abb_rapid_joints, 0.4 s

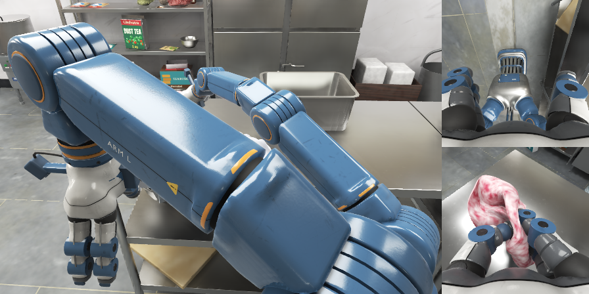R joints 34 49 -38 39 26 31 79, 517 -789 156, 47 -60 -64, -78 -62 0, 0, tips 0 -9 112, 18 5 118, -18 8 112. L joints -41 49 -10 36 -9 106 122, 487 -72 322, 0 0 -100, 0 -100 0, 115, tips 0 72 116, 15 -71 117, -15 -71 117. Torso joints 97. Camera 316 199 635, 7 -82 -56, -100 -7 -2
T_ROB_R: MoveAbsJ [34.3,48.6,-38.5,39.1,26.0,31.5,78.7], vmax, fine, tool0;
T_ROB_R: g_MoveTo 0.0;
T_ROB_R: Set_thumb [0.0,-8.8,111.9];
T_ROB_R: Set_index [18.5,5.2,117.9];
T_ROB_R: Set_middle [-17.6,7.9,111.8];
T_ROB_L: MoveAbsJ [-41.2,49.3,-10.4,36.0,-9.1,106.3,121.9], vmax, fine, tool0;
T_ROB_L: g_MoveTo 114.6;
T_ROB_L: Set_thumb [0.0,72.0,115.6];
T_ROB_L: Set_index [15.2,-70.6,117.3];
T_ROB_L: Set_middle [-15.2,-70.6,117.3];
Set_torso [96.8];

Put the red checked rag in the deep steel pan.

T_ROB_R: MoveAbsJ [34.9,41.1,-39.7,42.9,25.5,31.4,77.8], vmax, fine, tool0;
T_ROB_R: Set_thumb [0.0,5.0,100.5];
T_ROB_R: Set_index [15.7,-11.2,106.2];
T_ROB_R: Set_middle [-15.4,0.7,106.9];
